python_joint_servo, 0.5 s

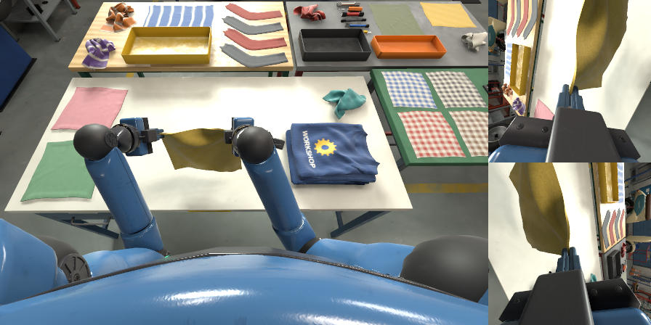R joints -37 8 132 -14 -97 -64, 486 24 1129, 67 20 -72, 73 -1 68, 3. L joints 18 2 139 23 -104 -95, 486 259 1119, 63 -19 -75, -77 -7 -63, 5. Torso joints 759. Base. Head 0 62. Camera 95 0 1666, 47 0 -88, 0 -100 0
right.servo_j([-0.646, 0.146, 2.296, -0.244, -1.696, -1.123])
right.gripper.move(0.003)
left.servo_j([0.313, 0.040, 2.429, 0.396, -1.823, -1.650])
left.gripper.move(0.005)
torso.move(0.759)
base.move(0.000, 0.000, 0.000)
head.move(0.000, 1.079)

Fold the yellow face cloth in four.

right.servo_j([-0.663, 0.142, 2.283, -0.262, -1.703, -1.048])
right.gripper.move(0.000)
left.servo_j([0.300, 0.006, 2.469, 0.322, -1.780, -1.685])
left.gripper.move(0.000)
